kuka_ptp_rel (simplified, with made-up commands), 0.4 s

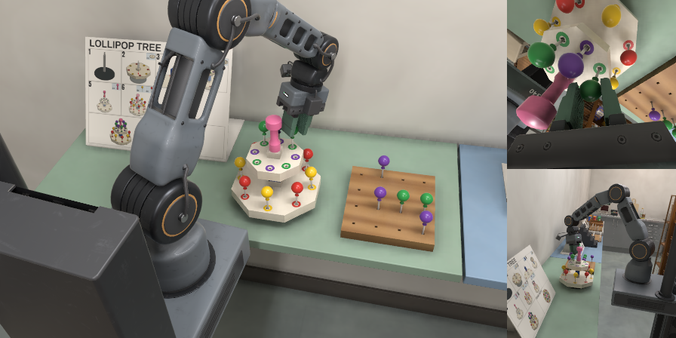R joints 20 27 103 6 66 -74, 444 -121 195, -23 18 -96, 74 -60 -29, 26. Torso joints 536. Base. Camera -426 -391 894, 68 30 -67, 35 -94 -6

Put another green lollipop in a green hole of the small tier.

PTP_REL {A1 0.01, A2 -0.06, A3 0.07, A4 0.01, A5 -0.03, A6 -0.01}
GRIP(40.8)
